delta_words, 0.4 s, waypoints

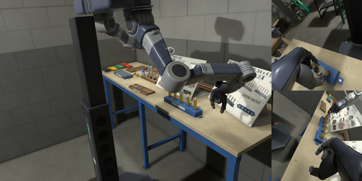R 364 452 857, 0 100 0, -36 0 93, 23, tips 16 20 124, 15 73 125, 7 43 74, -10 41 66, -21 39 60. L 196 472 1289, -1 100 1, 9 -1 100, 26, tips 15 -18 124, 15 -75 126, 6 -44 74, -10 -40 66, -21 -40 59. Base. Camera 595, -3 35 93, 100 8 0

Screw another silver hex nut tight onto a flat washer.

R right 0 tipaway 0 close 1t500500500i500500500m500500500r500500500l500500500 L right 0 ccw 43 close 1t500500500i500500500m500500500r500500500l500501501 B500500500
